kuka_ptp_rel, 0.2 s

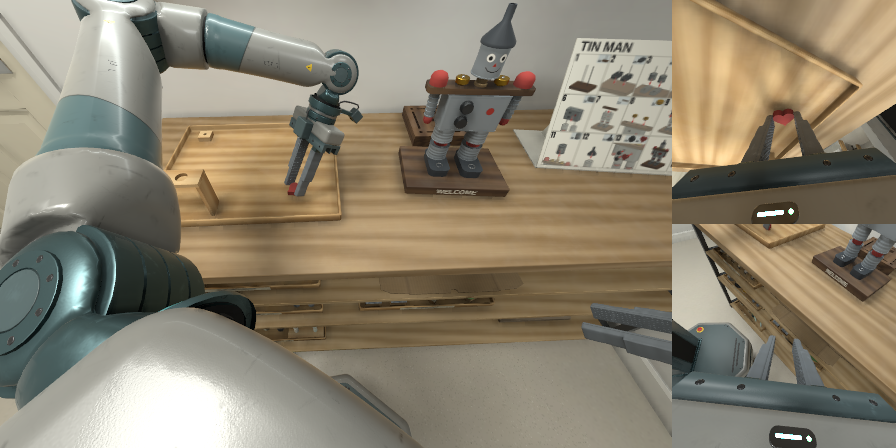R joints 69 73 -68 133 -75 54 -26, 455 -191 864, 13 70 -70, 98 -18 0, 33. L joints 111 58 -120 110 -69 101 30, 437 405 827, -46 15 -87, -30 -95 0, 37. Torso joints 544. Base. Head 36 51. Camera 115 46 1264, 51 37 -78, 59 -81 0

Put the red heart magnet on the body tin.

R: PTP_REL {A1 -0.02, A2 0.01, A3 -0.01, A4 0.08, A5 -0.08, A6 -0.04, A7 0.06}
L: PTP_REL {A1 1.33, A2 -3.75, A3 0.90, A4 -0.27, A5 -0.48, A6 -3.78, A7 5.84}
L: GRIP(28.8)
